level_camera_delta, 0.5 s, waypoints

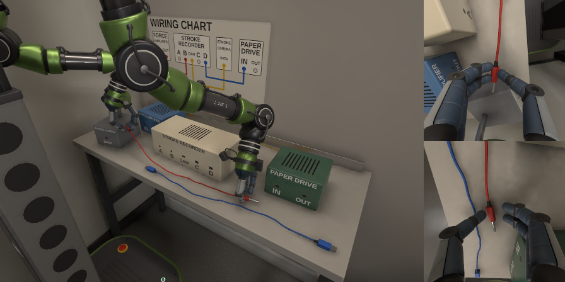R 87 541 582, 0 100 0, 43 0 90, 28, tips 0 -23 145, 12 22 146, -12 22 147. L -326 449 854, 12 99 4, -81 12 -57, 6, tips 0 13 144, 12 -10 146, -12 -11 145. Base. Camera 561, -1 52 86, 100 2 0

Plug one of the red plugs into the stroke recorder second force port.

R497504498500494500501t500500500i500500500m500500500 L500500500500500500494t500475487i500523488m500524487 B500500500
